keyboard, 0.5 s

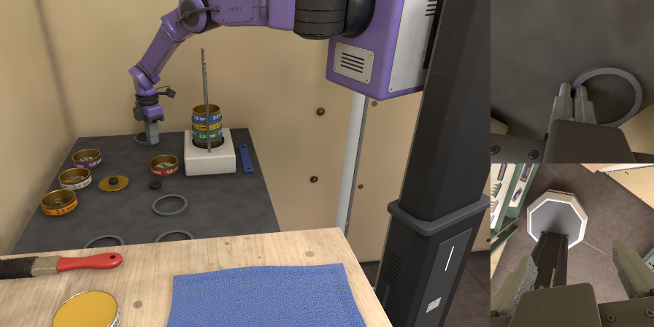R 311 213 1107, 0 100 0, 66 0 75, 94. L -298 537 1112, 0 100 0, -61 0 79, 6. Base. Camera 1339, 0 49 87, 100 1 0

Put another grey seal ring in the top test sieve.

L> d51 r79 s32 q12 x1
